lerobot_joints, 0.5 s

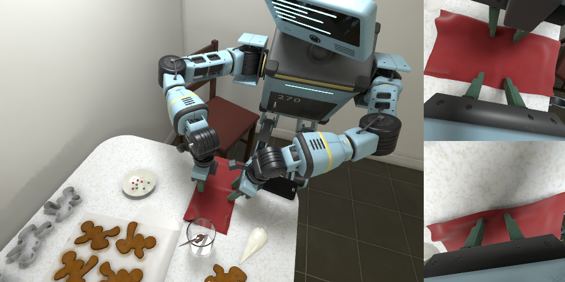R joints 133 48 -107 96 94 -79 -45, 555 -283 17, 0 0 -100, -100 -2 0, 44. L joints 129 -7 -106 62 -66 53 -28, 557 -174 23, 0 -45 -89, -100 -1 0, 44. Torso joints 276. Camera 1030 -127 722, -68 -19 -70, -30 95 4
{"right_j1.pos": 132.6, "right_j2.pos": 48.2, "right_j3.pos": -106.7, "right_j4.pos": 96.1, "right_j5.pos": 93.8, "right_j6.pos": -78.7, "right_j7.pos": -44.6, "right_grip.pos": 40, "left_j1.pos": 128.6, "left_j2.pos": -6.8, "left_j3.pos": -106.3, "left_j4.pos": 62.0, "left_j5.pos": -66.5, "left_j6.pos": 52.8, "left_j7.pos": -27.6, "left_grip.pos": 40, "t1.pos": 276.0}

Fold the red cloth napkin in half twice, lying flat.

{"right_j1.pos": 131.7, "right_j2.pos": 48.0, "right_j3.pos": -106.8, "right_j4.pos": 95.7, "right_j5.pos": 93.3, "right_j6.pos": -78.0, "right_j7.pos": -44.7, "right_grip.pos": 40, "left_j1.pos": 127.6, "left_j2.pos": -7.3, "left_j3.pos": -106.9, "left_j4.pos": 61.2, "left_j5.pos": -66.9, "left_j6.pos": 52.3, "left_j7.pos": -27.9, "left_grip.pos": 40, "t1.pos": 275.8}
